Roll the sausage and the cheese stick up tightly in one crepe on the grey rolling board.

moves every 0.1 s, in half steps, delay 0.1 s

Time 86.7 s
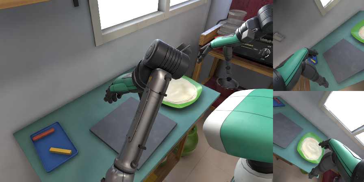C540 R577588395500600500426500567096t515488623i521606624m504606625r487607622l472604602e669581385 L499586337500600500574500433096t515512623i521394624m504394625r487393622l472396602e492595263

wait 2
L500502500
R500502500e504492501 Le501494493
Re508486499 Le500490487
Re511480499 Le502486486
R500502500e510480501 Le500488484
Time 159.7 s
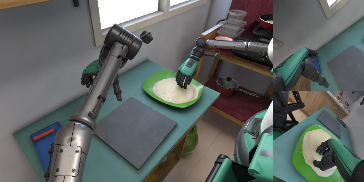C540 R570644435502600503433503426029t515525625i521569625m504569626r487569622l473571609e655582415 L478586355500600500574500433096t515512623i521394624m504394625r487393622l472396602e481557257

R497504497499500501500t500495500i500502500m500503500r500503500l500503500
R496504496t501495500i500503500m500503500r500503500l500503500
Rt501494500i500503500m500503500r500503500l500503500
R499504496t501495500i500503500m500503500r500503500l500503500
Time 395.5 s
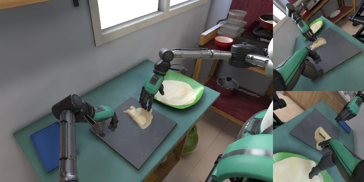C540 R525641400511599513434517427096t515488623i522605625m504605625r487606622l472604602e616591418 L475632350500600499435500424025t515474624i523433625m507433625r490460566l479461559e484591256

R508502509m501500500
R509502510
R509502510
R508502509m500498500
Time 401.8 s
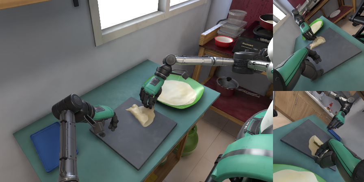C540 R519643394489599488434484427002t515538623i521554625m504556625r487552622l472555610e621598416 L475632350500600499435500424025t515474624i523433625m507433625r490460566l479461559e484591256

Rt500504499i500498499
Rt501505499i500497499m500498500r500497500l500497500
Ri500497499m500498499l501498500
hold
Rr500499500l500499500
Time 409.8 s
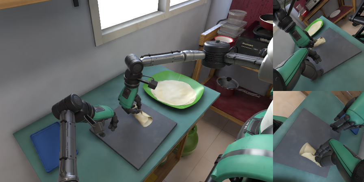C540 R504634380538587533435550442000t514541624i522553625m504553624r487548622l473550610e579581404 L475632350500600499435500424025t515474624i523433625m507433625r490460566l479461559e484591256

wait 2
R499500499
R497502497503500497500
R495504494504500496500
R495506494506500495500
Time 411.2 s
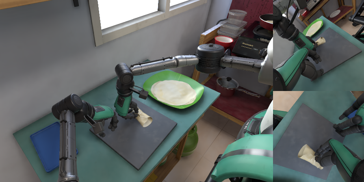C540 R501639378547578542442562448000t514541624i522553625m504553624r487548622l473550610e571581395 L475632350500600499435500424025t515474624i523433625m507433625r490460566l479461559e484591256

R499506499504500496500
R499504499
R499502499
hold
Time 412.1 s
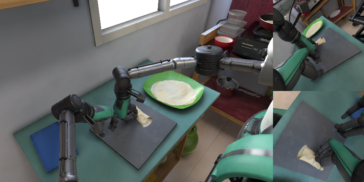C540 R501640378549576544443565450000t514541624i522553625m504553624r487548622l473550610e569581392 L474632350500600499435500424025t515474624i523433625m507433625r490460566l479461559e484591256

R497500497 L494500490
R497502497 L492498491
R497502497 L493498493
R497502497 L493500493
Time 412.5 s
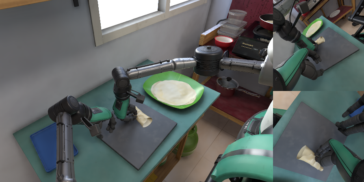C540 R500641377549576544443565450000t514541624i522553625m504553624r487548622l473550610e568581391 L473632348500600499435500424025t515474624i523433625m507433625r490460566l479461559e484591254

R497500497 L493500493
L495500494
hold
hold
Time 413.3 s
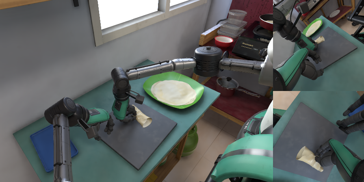C540 R499641376548576543443564449000t514541624i522553625m504553624r487548622l473550610e568581391 L471632346500600499435500424025t515474624i523433625m507433625r490460566l479461559e484591254

R503500500489500512500
R501498501488500513500t501503499i499497499m500501500r500502500l499502500
R501496501486500515500t501499500i499501500m500503501r500506500l500503499
R501498501485500516500t501496501i499503500m500504501r500507500l500506500
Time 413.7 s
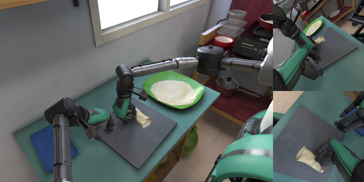C540 R499641376541583537438556445000t514541624i521553625m504553624r487548622l473550610e572583396 L471632346500600499435500424025t515474624i523433625m507433625r490460566l479461559e484591254

R501498501485500516500t501496501i500504500m500504501r500508500l500508500e531506529
R501498501485500516500t500495501i500504500m500503500r500506500l500507500
R500498500485500516500t500497500l500505500
R501500499485500516500t500497500i500503500m500503500r500503500l500504500
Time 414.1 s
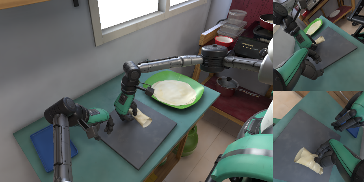C540 R499641376531591528432541439006t515536625i521557625m504558625r487557622l473558609e579585402 L471632346500600500435500424025t515474624i523433625m507433625r490460566l479461559e484590254

R501498501485500516500i500502500m500502500
R501500501485500516500t500497500i500503500m500503500r500503500l500504500
R500500500485500516500l500502500
R501502499486500515500t500496499i500504500m500504500r500504500l500504500
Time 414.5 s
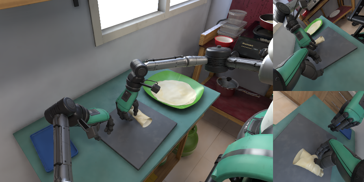C540 R498640376520596519428528436012t515533625i521560625m504560625r487560622l473562609e585588406 L471632346500600500435500424025t515474624i523433625m507433625r490460566l479461559e484591254

R501502499487500512500i500502500m500502500r500502500l500502500
R500502500490500509500t501496500i500503500m500503500r500503500l500503500
R500502500493500507500
Ri500501500
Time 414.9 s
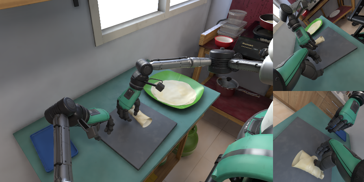C540 R498640375509599509426513434021t514528624i521564625m504564625r487564622l472567609e590592408 L471632346500600499435500424025t515474624i523433625m507433625r490460566l479461559e484591254

R501504499499500501500
Rt501500500
hold
hold
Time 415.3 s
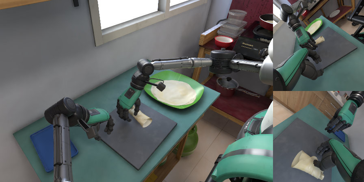C540 R498640375507599507426510434023t514527624i521565625m504565625r487566622l472568609e591592409 L471632346500600499435500424025t515474624i523433625m507433625r490460566l479461559e484591254

Rt501501500
R500502500t502501501
R500498500
R501496499t502501501
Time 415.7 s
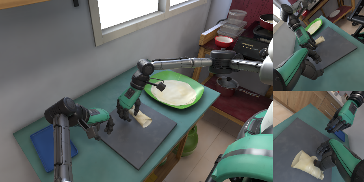C540 R498640375507599507426510434023t514527624i521565625m504565625r487566622l472568609e591592409 L471632346500600499435500424025t515474624i523433625m507433625r490460566l479461559e484591254

R501496499t501501500
R500492500
R500492500t499500500
R501492499t499500500
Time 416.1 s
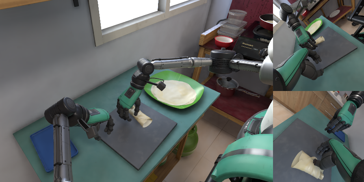C540 R498639375508599507426510434021t516529625i521565625m504565625r487566622l472568609e591592409 L471632346500600499435500424025t515474624i523433625m507433625r490460566l479461559e484591254

R501492499
R500492500
R499494499
R499496499
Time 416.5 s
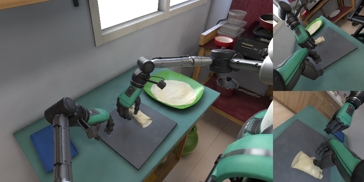C540 R498637375508599507426510434022t515528625i521565625m504565625r487566622l472568609e591591409 L471632346500600499435500424025t515474624i523433625m507433625r490460566l479461559e484590254

R500498500
hold
hold
R503490503t500498500i500502500m500502500r500502500l500502500 L504498504t500501500i500499500m500499500
R505478506 L508498512501502499500t500502500i500497500m500498500
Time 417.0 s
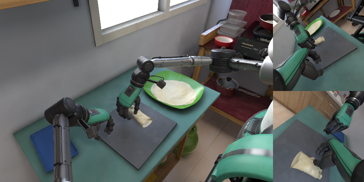C540 R498637375508599507426510434022t515528625i521565625m504565625r487566622l472568609e591591409 L471632346500600499435500424025t515474624i523433625m507433625r490460566l479461559e484590254

R511472512t500495500i500505500m500505500r500505500l500505500 L514498519503504500500m500498500
R516474518t500498500i500502500m500502500r500502500l500502500 L517498525501506501500t500503500i500497500m500497500
R525478526497498503500t500494500i500506500m500506500r500506500l500506500 L520498528500506500500
R534486532496496504500t500498500i500501500m500501500r500501500l500501500e540494524 L521498530501506499500t501503500i500497500m500497500
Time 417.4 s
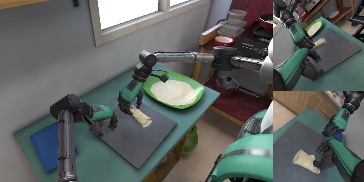C540 R500631378507600507426510433030t515525625i521569625m504569625r487570622l472572609e593589411 L474631351500600500433501426031t514476624i523430625m507430625r490460566l479461559e484591257

R539492538496496504500t500494500i500506500m500506500r500506500l500506500 L522498528501506499500
R543492539496496504500t500499500i500501500m500501500r500501500l500501500 L524498530500508500500t500503500i500497500m500497500
R546494540496496504500t500494500i500506500m500506500r500506500l500506500 L524498530500508500500t500503500
R547494541497496503500t500498500i500501500m500501500r500501500l500501500 L524498530501506499500t500503500i500498500m500497500
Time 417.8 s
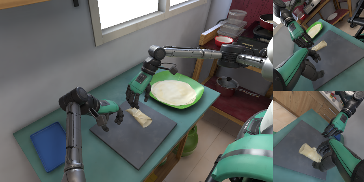C540 R509629386503600504428505431039t515520625i521574625m504574625r487574622l472576609e603589415 L479631357501600501429501430038t515479624i523427625m507427625r490460566l479461559e483593263

R547496541497496503500t500494500i500506500m500506500r500506500l500506500 L525498528501506499500t500503500i500498500
R548496543496496504500t500499500i500501500m500501500r500501500l500501500 L525500528500506500500t500503500i500497500m500497500
R546500542t500494500i500506500m500506500r500506500l501505500 L525500528500504500500t500503500i500497500m500497500
R543502542497498500500t500498500i500501500m500501500r500501500l500501500 L527500530
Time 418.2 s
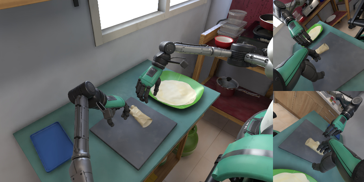C540 R519628395500600501430501429048t515516625i521578625m504579625r487579622l472581609e615590418 L485631363502600501426502433044t515483624i523424625m507423625r490460566l479461559e484594269

R542502541497496500500t500493500i500506500m500506500r500506500l500506500 L528500529500502500500t500503500i500497500m500497500e501498523
R542500541t500498500i500502500m500502500r500502500l500502500 L531502529
R542500541t500493500i500507500m500507500r500507500l500506499 L532502530t500504500i500496500m500497500
R540504539t500497500i500503500m500503500r500503500l500502500 L535504530i500498500
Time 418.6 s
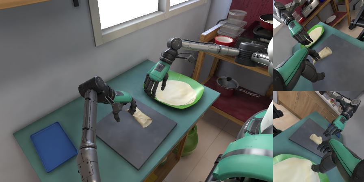C540 R528629404500600500431500428058t515510625i521583626m504583625r487584622l472586610e624589419 L491632370502600501425502434051t515486624i523420625m507420625r490460566l479461559e484594274

R539502541500498500500t500493500i500507500m500507500r500507500l500506499e535488503 L535502530t500504500i500497500m500497500
R540502542t500496500i500503500m500503500r500503500l500503499 L534504529t500502500
R540504542501498499500t500492500i500508500m500508500r500508500l500506497 L530506524t500503500i500496500m500496500
R540506542t500496500i500504500m500504500r500504500l500504498 L527506521i500498500m500498500
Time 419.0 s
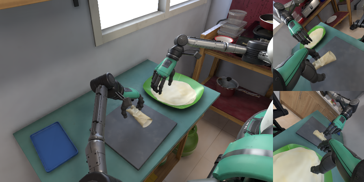C540 R537630412499600500432499427072t515503625i521590626m504590626r487591622l472591609e632588420 L498633376502600501425502434058t515490624i523417625m507417625r490460566l479461559e485596280

R536506540500498500500t500494500i500506500m500506500r501506500l500507497 L523508517t500504500i500496500m500496500
R531506534t500496500i500504500m500505500r501504500 L518510514501500501500t500502500i500498500m500498500
R524504527i500504500r500504500 L512518511500500503500t500503500i500497500m500497500
R516502518 L509526508
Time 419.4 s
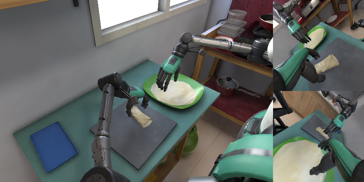C540 R544631421499600500433500426087t514496625i521598626m504598626r488598622l473597606e638587419 L503635380501600501425501434065t514493624i523413625m507413625r490460566l479461559e487597283

R508502509 L507530505497500503500
R503500503 L503530503497500503500e501500504
L501524501497500503500
L500516500
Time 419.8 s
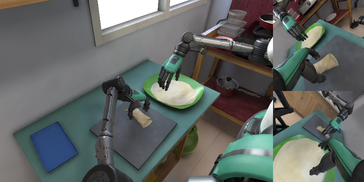C540 R546631422499600500433500426088t514496625i521599626m504599626r487599622l473597606e639587419 L504641381499600499425499434068t514494624i523412625m507412625r490460566l479461559e488598285

L500508500
hold
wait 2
L499498499
L496498496
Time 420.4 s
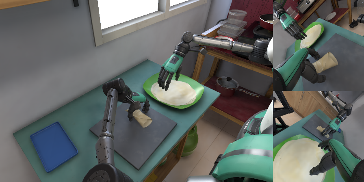C540 R546631422500600500432500426088t514496625i521599626m504599626r487599622l473597606e639587419 L504643381499600498425498434068t514494624i523412625m507412625r490460566l479461559e488598285

L495500494
L493500493t501500500i500501500m499501500
L489500491
L489500491t500499500m500501500
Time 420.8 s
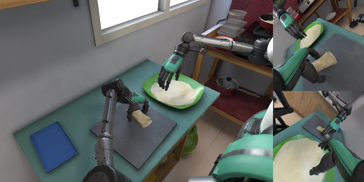C540 R546631422500600500432500426088t514496625i521599626m504599626r487599622l473597606e639587419 L503643380499600498425498434068t515494624i523412625m507412625r490460566l479461559e488598284

L489500491
L491500490
L489500488
L488500489501500499500i500501500m500501500
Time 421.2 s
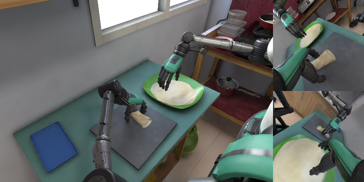C540 R546631422500600500432500426088t514496625i521599626m504599626r487599622l473597606e639587419 L500643378499600498425498434066t515494624i523412625m506412625r490460566l479461559e487598282

L488500489
L489500488t500499500
L489498488
L491498490m500501500
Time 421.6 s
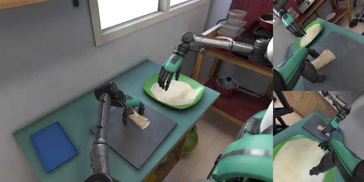C540 R546631422500600500432500426088t514496625i521599626m504599626r487599622l473597606e639587419 L498643375500600499425499434065t515494624i523413625m506413625r490460566l479461559e487598280

L491498490
L491500490t500499500i500501500
L489500491
L491500492501500499500
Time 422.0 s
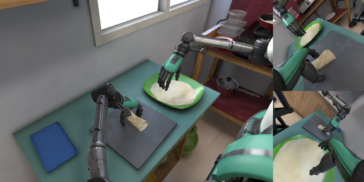C540 R546631422500600500432500426088t514496625i521599626m504599626r487599622l473597606e639587419 L495643373500600499425499434064t515493624i523413625m506413625r490460566l479461559e486598278

L492500494
L495500494
hold
hold
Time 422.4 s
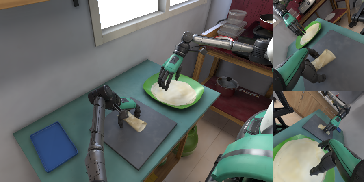C540 R546631422500600500432500426088t514496625i521599626m504599626r487599622l473597606e639587419 L494643372500600500425500434064t515492624i523414625m506414625r490460566l479461559e486598276

hold
L503500500501496499500m500501500
L503500500503494497500t500499500i500501500
L503498497504490496500
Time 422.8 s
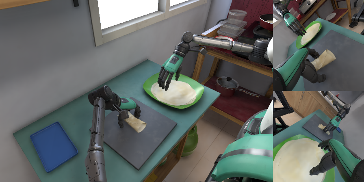C540 R546631422500600500432500426088t514496625i521599626m504599626r487599622l473597606e639587419 L494643372501600500426500433064t515492624i523414625m506414625r490460566l479461559e486599276

L504496499506488495500
L503496500507488493500t500499500i500501500m500501500
L504496502509488492500t500497500i500503500m500503500
L504496502510492491500t500496500m500502500
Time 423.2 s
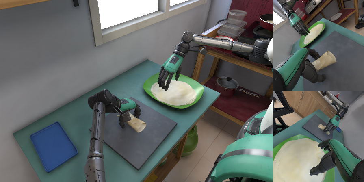C540 R546631422500600500432500426088t514496625i521599626m504599626r487599622l473597606e639587419 L495643372505600505432507427061t515491624i523415625m506415625r490460566l479461559e486600272

L505496503510498491500r500500498l500500498
L504498504509500492500i500501500m500501500r500501500l500501500
L501500501507500493500t500498500i500502500m500502500r500500499l500500499
L500500500504500496500t500499500i500501500m500501500r500500501l500500501
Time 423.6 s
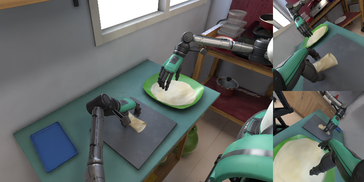C540 R546631422500600500432500426088t514496625i521599626m504599626r487599622l473597606e639587419 L496642373511599512435517426056t515488624i523418625m506417625r490460565l479461559e487602270

L500498500503500497500t500497500i500502500m500501500r500499500l500499500
L500498500503500497500t500498500i500502500m500502500r500500501l500500501
L500500500504500496500i500501500m500501500
L500500500506500495500t500498500i500501500m500502500r500500499l500500499
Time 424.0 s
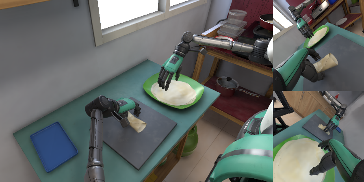C540 R546631422500600500432500426088t514496625i521599626m504599626r487599622l473597606e639587419 L496642373513598515435520426051t515486624i523420625m506419625r490460566l479461559e487603269

L500500500506500495500t500496500i500505500m500505500r500500501l501500500
L500500500504500496500t500496500m500510500r500500501
L500502500504500496500t500494500i500506500m500507500r500500501l500500501
L501502501506500495500t500497500m500505500
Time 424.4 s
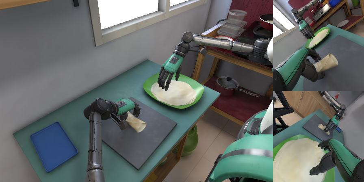C540 R546631422500600500432500426088t514496625i521599626m504599626r487599622l473597606e639587419 L496642373517597519436525427041t515482624i523424625m506426625r490460566l479461559e488604268

L501502501504500496500t500495500i500504500m500505500
L501502501503500497500i500504500m500505500
L501502501503500497500i500504500m500504500
Lt499496500i500504500
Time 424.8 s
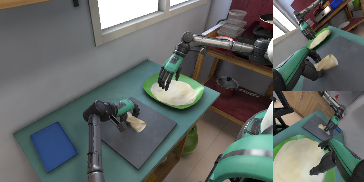C540 R546631422500600500432500426088t514496625i521599626m504599626r487599622l473597606e639587419 L496642374519596522437529428033t516478624i523430625m506431626r490460566l479461560e489605267

Li500503500
L501502499t499495500
Lt500496499m500504499r500500499l500500499
Lr500500498l500500498
Lt500496499m500505499r500500497
Ll500499498
hold
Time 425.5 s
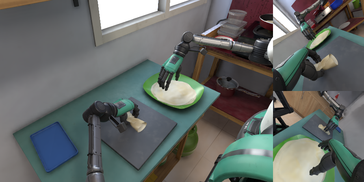C540 R546631422500600500432500426088t514496625i521599626m504599626r487599622l473597606e639587419 L496642374520595522437530428030t515477624i523433625m506431626r490460564l478461558e489605267

Lr500499499
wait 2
L501502501497500503500
L503502500494500505500
L504502502491500508500
L503500503490500509500
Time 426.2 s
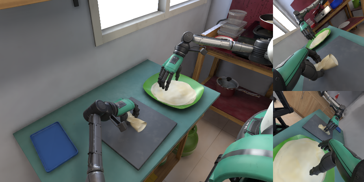C540 R546631422500600500432500426088t514496625i521599626m504599626r487599622l473597606e639587419 L496642374519596521437529428030t515477624i523433625m506431626r490459563l478460557e489605267

L504500504487500512500
L504500504485500513500e490478519
L504502504482500513500
L504502504482500513500
